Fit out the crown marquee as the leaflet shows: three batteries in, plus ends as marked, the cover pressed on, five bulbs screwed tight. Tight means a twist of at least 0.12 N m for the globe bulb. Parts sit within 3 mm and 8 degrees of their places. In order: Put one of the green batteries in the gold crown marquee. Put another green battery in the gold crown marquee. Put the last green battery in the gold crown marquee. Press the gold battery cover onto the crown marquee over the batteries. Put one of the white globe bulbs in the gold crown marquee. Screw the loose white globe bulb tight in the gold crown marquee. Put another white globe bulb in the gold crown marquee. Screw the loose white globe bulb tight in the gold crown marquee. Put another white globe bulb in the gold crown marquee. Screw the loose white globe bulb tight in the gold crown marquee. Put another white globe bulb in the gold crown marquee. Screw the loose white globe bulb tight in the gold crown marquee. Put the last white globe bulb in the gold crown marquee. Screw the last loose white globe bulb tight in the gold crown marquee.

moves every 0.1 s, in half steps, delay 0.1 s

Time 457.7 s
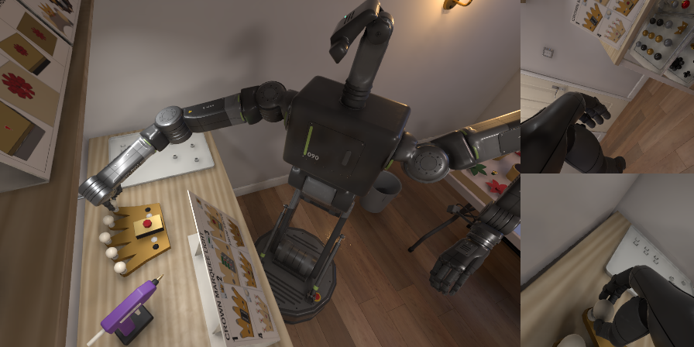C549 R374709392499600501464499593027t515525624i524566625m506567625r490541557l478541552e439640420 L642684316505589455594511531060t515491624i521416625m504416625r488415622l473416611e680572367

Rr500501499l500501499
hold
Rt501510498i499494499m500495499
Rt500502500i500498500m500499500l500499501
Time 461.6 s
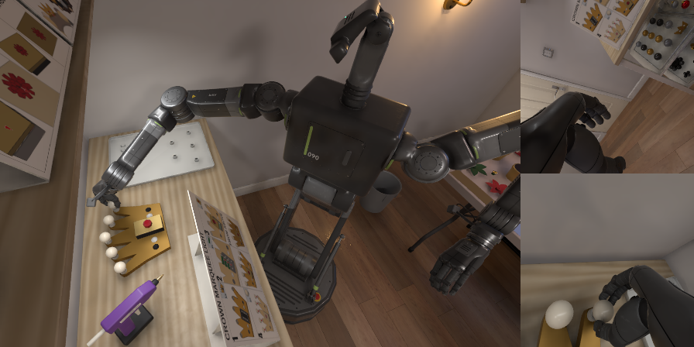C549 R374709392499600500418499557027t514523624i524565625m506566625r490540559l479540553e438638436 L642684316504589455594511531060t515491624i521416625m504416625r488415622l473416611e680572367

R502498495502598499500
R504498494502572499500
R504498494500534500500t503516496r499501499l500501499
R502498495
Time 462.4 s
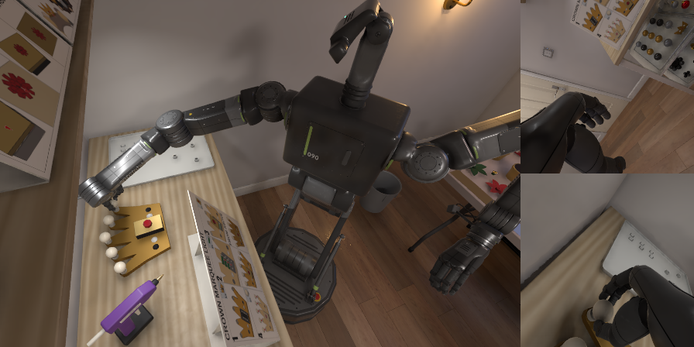C549 R374709392499600501464499593027t515524624i524566626m506566625r490542556l478542551e439642420 L642684316505589455594511531060t515491624i521416625m504416625r488415622l473416611e680572367

R500498494t501510498i499493498m500495498
Rt500502500i500498500m500499500
R501500496500498500500t500499500i500501500m500501500
R501500496500492500500t500498500i500501500m500501500
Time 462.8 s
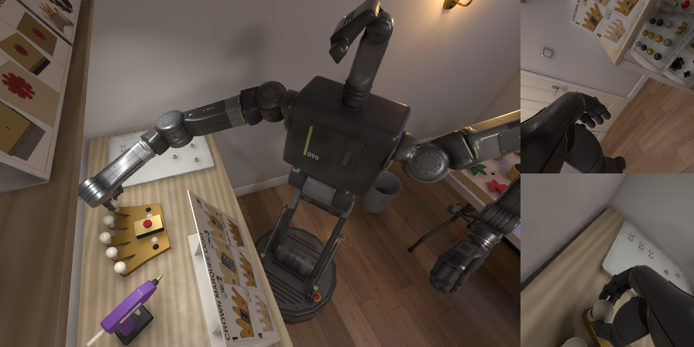C549 R374709392499600501464499593030t515523624i524567626m506567626r490542556l478542551e439642420 L642684316504589455594511531060t515491624i521416625m504416625r488415622l473416611e680572367

R499500496500458500500t500498500i500501500m500501500
R497498497499424498500t500497500i500502500m500502500
R499498498499404498500i499503500m500503500e497470603
R499500498498400501500t500499500m500503499
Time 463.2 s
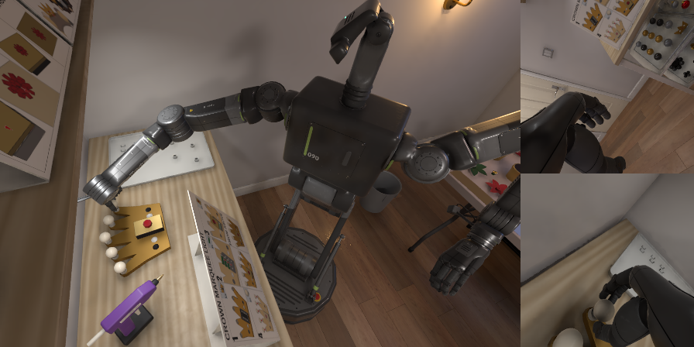C549 R374709391500600501433499574034t515521624i524569626m505570626r490542556l478542551e439639434 L642685316504589455594511531060t515491624i521416625m504416625r488415622l473416611e680572367

R499500498498400501500i500502500r500499501l500500501
R499498498500402500500i500503499m500502500r500500503l501498503
R499498498500400500500i500502499m501501500r500499504l501497504
R501500497499402498500r500499507l501497504
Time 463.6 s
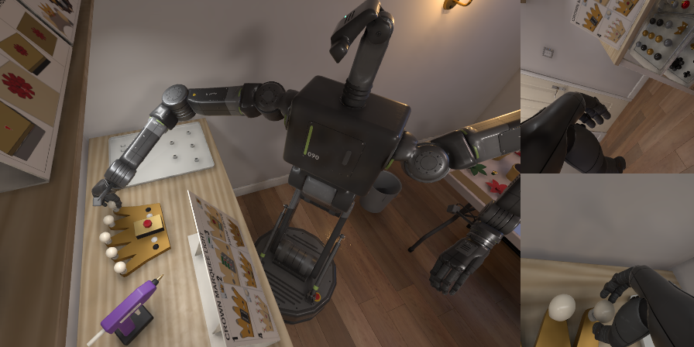C549 R374709391499600501401499511038t515520624i524573625m506573625r490541558l479540553e440631451 L642684316504589455594511531060t515491624i521416625m504416625r488415622l473416611e680572367

R499498498497416499500l500499505
R497498499498432501500r500500504
R497498499498442501500r500500502
R496498499500456500500
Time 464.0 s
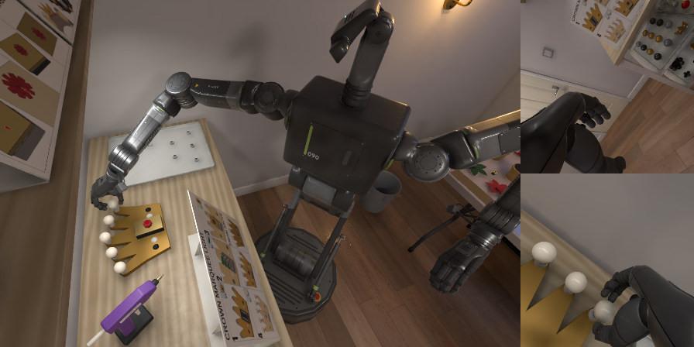C549 R374709390500600500413500451038t515520624i523573625m506573625r490540565l479539559e442628456 L642684316504589455594511531060t515491624i521416625m504416625r488415622l473416611e680572367

R496496499r500500501l500500501
R499498498500494500500
hold
R499498498
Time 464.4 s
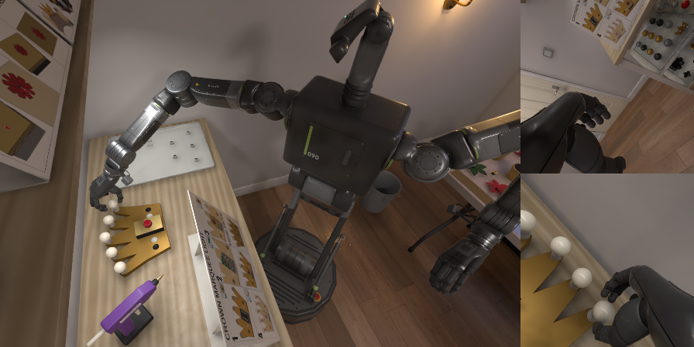C549 R374709391500600500418500443038t515520624i523573625m506573625r490540566l478539560e442627456 L642684316504589455594511531060t515491624i521416625m504416625r488415622l473416611e680572367

hold
Rt500503500i500498500m500497500
Rt500505500i500496500m500496500
R500498500m500496500
R500498500500502500500t500499500i500496500m500496500
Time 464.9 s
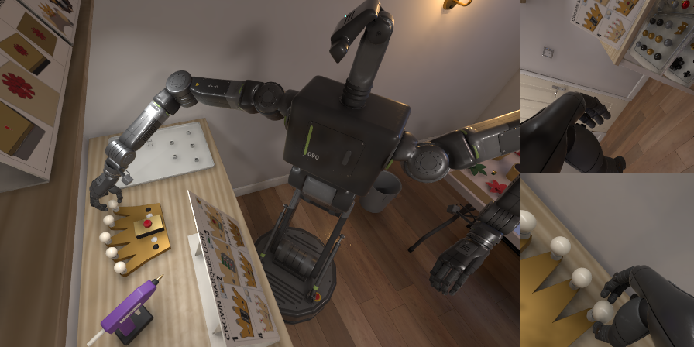C549 R374709391500600500418500443034t515522624i523571625m506570625r490540566l478539560e442627456 L642684316504589455594511531060t515491624i521416625m504416625r488415622l473416611e680572367

Ri500496500m500496500
R499500498i500496500m500496500
R499500498500506500500i500496500m500501500
R502502499500528500500t501504500i500499500m500499500
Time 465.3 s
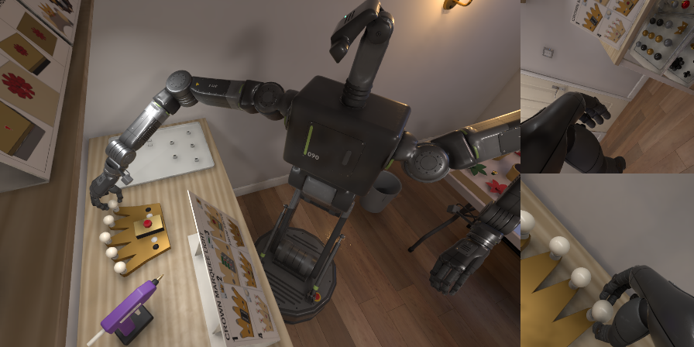C549 R373709391500600499417499444031t515520624i524567625m506566625r490540566l478539560e442627456 L642684316505589455594511531060t515491624i521416625m504416625r488415622l473416611e680572367

R504502499500548500500t501511498i500497499m500496498r500500498l501501498
R501500497500560500500t502516496i499494498m499493497r500500497
R499498498502576499500t502516496i499492498m499491497r500500497l501500497
R499498498502590499500r500500497l501500497
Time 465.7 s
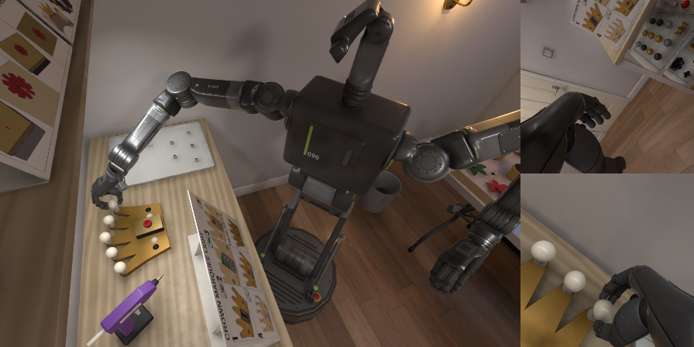C549 R374709391500600500401500483028t515524624i524566625m506566625r490540563l479539557e441630454 L642684316504589455594511531060t515491624i521416625m504416625r488415622l473416611e680572367

R501498497501600502500t501513497i499493498m500493498r500500497
R501498497501600502500t501515497m500493498r500500497l500500498
R501498497500602500500r500500497l500500498
R501498497502602499500l500500498
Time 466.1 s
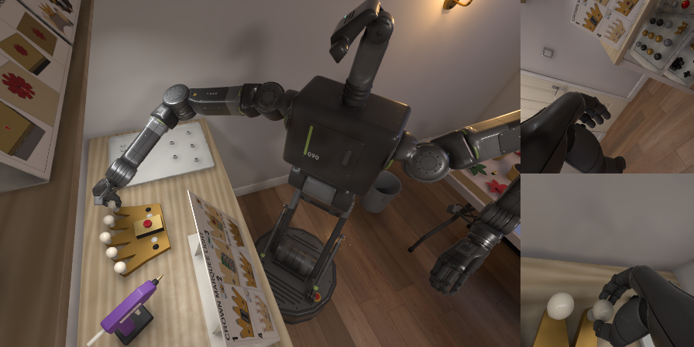C549 R374709392499600500415499552028t515524624i524566625m506566625r490540560l479539554e439638441 L642684316504589455594511531060t515491624i521416625m504416625r488415622l473416611e680572367

R501500496502600499500r500501497l500501498
R501498496502596499500
R502498495499564498500
R503498497499526498500m500492497r499501499l500501499
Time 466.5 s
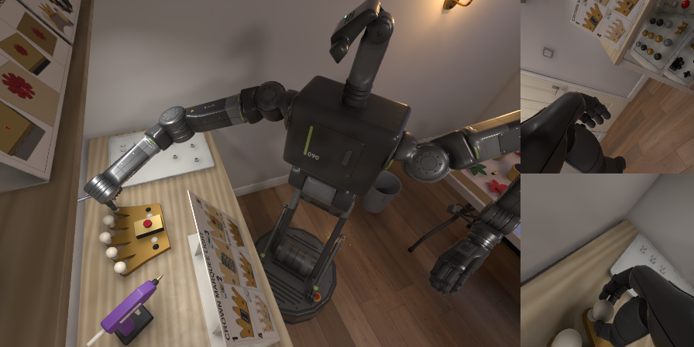C549 R374709392499600501462499592027t514524624i524566625m506566625r490541557l479540552e440644421 L642684316504589455594511531060t515491624i521416625m504416625r488415622l473416611e680572367

R501498497t502512497m500493497
Rt501510498i499494499m500494498r500501499l500501499
Rt501509498i499495499r500501499
hold
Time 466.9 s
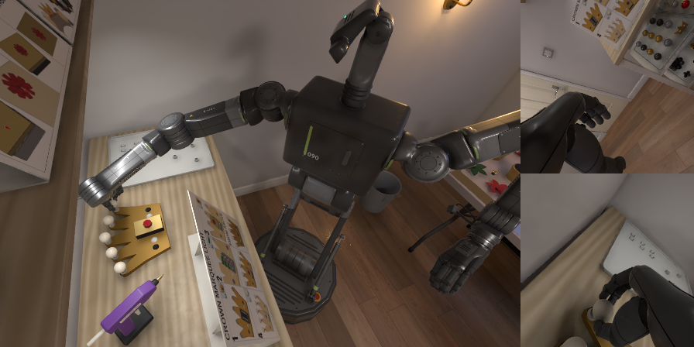C549 R374709392500600500464500593028t515524624i524567625m506566625r490542556l478542551e440644420 L642684316504589455594511531060t515491624i521416625m504416625r488415622l473416611e680572367

Rt501508498i499496499m500495498
Rt500503499i500498499m500498499
Rt500499500i500501500m500501500
R501498496t500499500i500501500m500501500
R501498496500496500500t500498500i500502500m500502500
R501498496501464502500t500497500i500502500m500502500
R499500498501426502500t500497500i500503500m500503500e492480588
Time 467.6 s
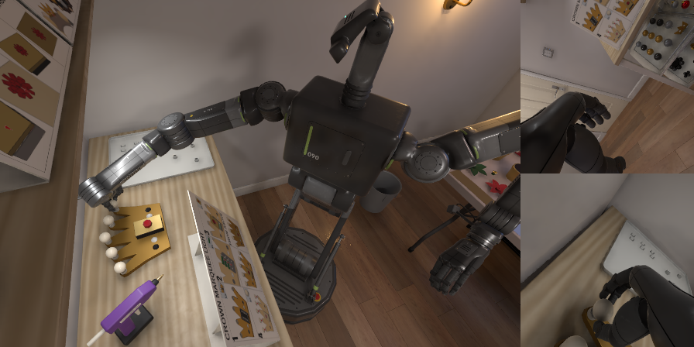C549 R374709391499600501455499589034t515521624i525570625m506570626r490542556l478542551e440644423 L642685316504589455594511531060t515491624i521416625m504416625r488415622l473416611e680572367

R498500501500406500500
R500500500499402498500
R499500498499400498500i500501500m500502500r500499502l500499501
R499498498500400500500i499501500r500498506l501498505
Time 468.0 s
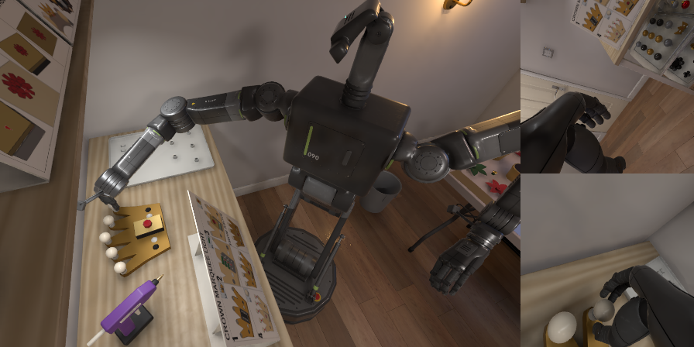C549 R374709391499600500412499547038t515520624i525572625m506572626r490542556l478542551e440637443 L642684316504589455594511531060t515491624i521416625m504416625r488415622l473416611e680572367

R499498498500400500500t500501500r500499505l500499504
R499498498499400498500l500499503
R499498498497414499500r500500502l500500502
R497496499498428501500r500500502
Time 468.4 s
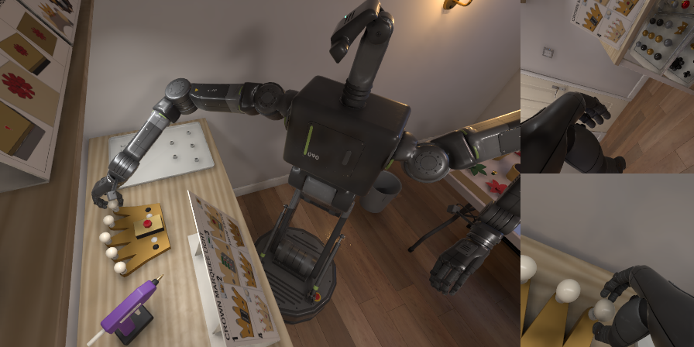C549 R374709391500600500404500472038t515520624i524573625m506574626r490541562l478540556e442630455 L642684316504589455594511531060t515491624i521416625m504416625r488415622l473416611e680572367

R497498499498436501500r500500502l501500502
R496496499498454501500r500500502
Rr500500502l500500502
R499498498r500500502
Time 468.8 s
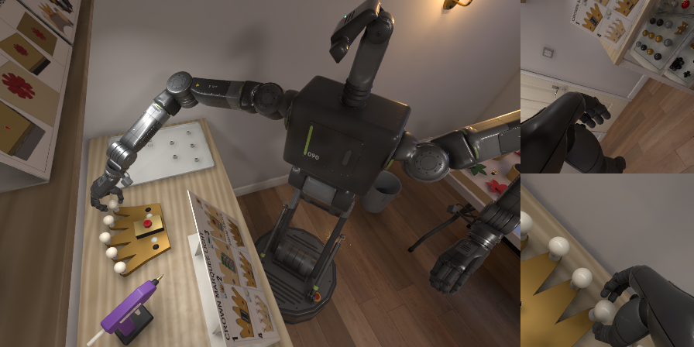C549 R374709391500600499418500443038t515521624i524573625m506574626r490541564l479540558e442628457 L642684316504589455594511531060t515491624i521416625m504416625r488415622l473416611e680572367

R501500497500500500500
Rl501499501
R499498498t500502500i500497500m500496499
Rt500504500i500495500m500494499
R497498499i500495500m500495500
